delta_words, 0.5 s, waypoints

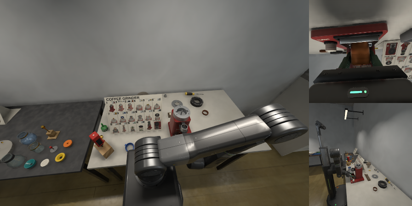R 192 751 377, -7 50 86, -100 0 -9, 54. Base. Camera 816, 0 72 69, 100 0 0

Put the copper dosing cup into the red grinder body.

R down 4 tipaway 0 close 6 B500500500
